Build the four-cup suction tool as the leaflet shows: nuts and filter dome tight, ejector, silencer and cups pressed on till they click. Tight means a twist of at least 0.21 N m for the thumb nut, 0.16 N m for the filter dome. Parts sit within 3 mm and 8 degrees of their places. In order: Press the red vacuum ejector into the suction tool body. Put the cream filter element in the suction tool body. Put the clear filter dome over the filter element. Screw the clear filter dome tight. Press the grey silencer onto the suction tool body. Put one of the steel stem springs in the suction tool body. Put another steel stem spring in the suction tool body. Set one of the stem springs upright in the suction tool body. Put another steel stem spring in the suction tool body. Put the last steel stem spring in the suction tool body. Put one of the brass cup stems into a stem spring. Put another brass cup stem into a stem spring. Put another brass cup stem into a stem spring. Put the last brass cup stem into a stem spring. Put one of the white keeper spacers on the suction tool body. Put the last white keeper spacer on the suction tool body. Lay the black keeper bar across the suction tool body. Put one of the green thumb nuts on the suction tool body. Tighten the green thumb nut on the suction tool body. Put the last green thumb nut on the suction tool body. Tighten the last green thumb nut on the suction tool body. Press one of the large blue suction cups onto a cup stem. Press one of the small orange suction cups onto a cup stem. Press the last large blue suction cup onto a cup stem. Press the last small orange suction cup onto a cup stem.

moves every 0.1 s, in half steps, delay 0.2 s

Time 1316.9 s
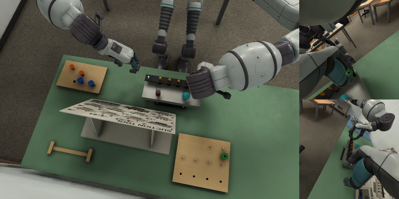C569 R465705374500600500594500465040t522528653i534589654m509588655e368659466 L548713355500600501468501405019t522464653i534426654m510422654e635651374

hold
Lt500489498i499505499m499505498
Lt500496499i500502499m500502499
Lt500501500i500499500m500499500
hold
Lt500501500i500499500m500499500
Lm500499500
Lt500503500i500497500m500497500
Lt499504500i499496500m500496500
Lt499504500i499496500
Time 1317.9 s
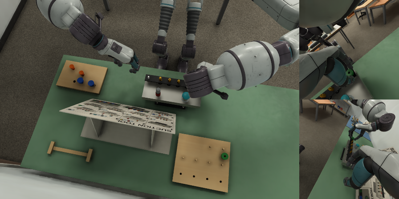C569 R465705374500600500594500465040t522528653i534589654m509588655e368659466 L548713355501600500466501406025t522466653i534423655m510420654e634650373

Lt500501500i500495500
Lt500499500
hold
L500500500500498500500m499500500
L498500500500490500500t500499500e509506502
